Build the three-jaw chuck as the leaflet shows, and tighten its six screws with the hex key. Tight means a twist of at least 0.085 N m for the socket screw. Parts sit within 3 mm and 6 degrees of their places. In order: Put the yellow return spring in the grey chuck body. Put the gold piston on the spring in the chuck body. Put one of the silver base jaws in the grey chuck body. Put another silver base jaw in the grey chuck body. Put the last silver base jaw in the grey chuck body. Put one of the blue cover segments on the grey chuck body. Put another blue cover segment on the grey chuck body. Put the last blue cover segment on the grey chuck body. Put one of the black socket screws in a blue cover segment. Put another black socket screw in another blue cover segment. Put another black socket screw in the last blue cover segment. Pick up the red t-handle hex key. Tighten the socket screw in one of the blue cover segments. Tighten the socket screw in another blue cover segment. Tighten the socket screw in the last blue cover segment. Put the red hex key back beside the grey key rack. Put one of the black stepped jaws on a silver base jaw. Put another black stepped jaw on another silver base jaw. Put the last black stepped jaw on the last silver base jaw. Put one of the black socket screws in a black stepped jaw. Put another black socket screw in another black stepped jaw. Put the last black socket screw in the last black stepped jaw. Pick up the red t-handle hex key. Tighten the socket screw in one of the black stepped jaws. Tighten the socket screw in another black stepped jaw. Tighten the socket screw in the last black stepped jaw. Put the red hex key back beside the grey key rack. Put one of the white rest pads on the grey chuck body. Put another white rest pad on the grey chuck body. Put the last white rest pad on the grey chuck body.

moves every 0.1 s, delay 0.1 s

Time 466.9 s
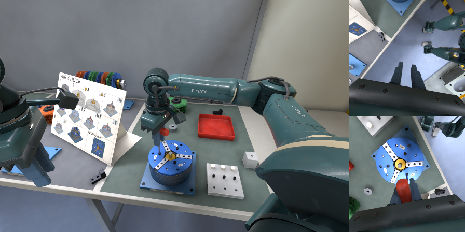C534 R484595350498600501452500413018e560546341 L436566297500600500537500407022e393501235 E463534

hold
hold
R500501500500523500500
R500501499500547500500
R499501499500559500500
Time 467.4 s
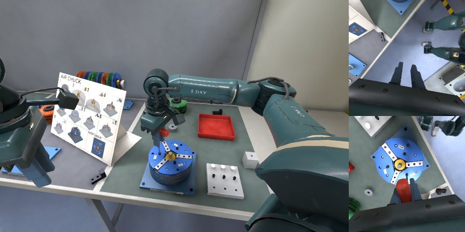C534 R484595349498600502434501425018e559547341 L436566297500600500537500407022e393501235 E463534

R499501499500559500500
R499501499500560500500
R499501500500560500500e496500501
R498501500500560500500
